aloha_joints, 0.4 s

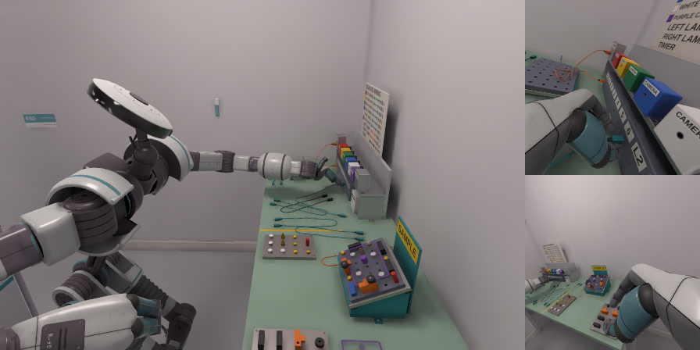R joints 118 118 -68 110 149 -73 -5, 398 -534 407, -6 70 -71, 97 21 13, 13, tips 22 34 153, 23 81 155, 8 54 93. L joints 59 67 -31 86 15 -61 141, 823 747 55, 79 6 -60, 11 -99 5, 11, tips 22 -36 153, 23 -81 154, 8 -54 90. Torso joints 391. Base. Camera 653 -847 786, -15 91 -40, 99 14 -4
[1.031, 1.165, -0.543, 1.499, 0.256, -1.059, 2.462, 0.10, 0.022, -0.036, 0.153, 0.023, -0.081, 0.154, 0.008, -0.054, 0.090, 2.065, 2.051, -1.192, 1.925, 2.593, -1.274, -0.080, 0.11, 0.022, 0.034, 0.153, 0.023, 0.081, 0.155, 0.008, 0.054, 0.093, 0.391, 0.000, 0.000, 0.000]

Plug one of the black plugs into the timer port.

[0.957, 1.274, -0.516, 1.678, 0.260, -1.200, 2.559, 0.11, 0.022, -0.034, 0.153, 0.023, -0.082, 0.154, 0.008, -0.055, 0.092, 2.065, 2.050, -1.193, 1.924, 2.593, -1.274, -0.081, 0.11, 0.022, 0.034, 0.153, 0.023, 0.081, 0.155, 0.008, 0.054, 0.093, 0.391, 0.000, 0.000, 0.000]
